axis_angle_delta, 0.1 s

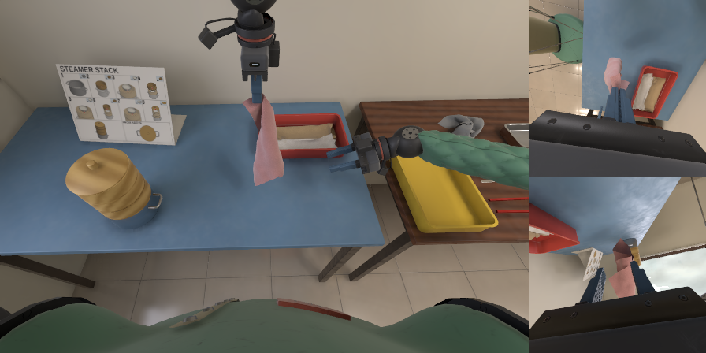R 577 -208 192, 0 91 -41, -100 0 0, 45. L 581 14 423, 1 0 -100, 100 -1 1, 2. Base. Head 0 55. Camera 134 -5 753, 57 0 -82, 0 -100 0

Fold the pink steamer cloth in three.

right position: 0.0 0.1 0.0; rotation: -0.99 0.15 -0.05 0.1
left position: 0.1 0.2 0.0; rotation: -0.65 0.76 -0.01 0.1; gripper: 0.0
base: 0.0 0.0 0.0
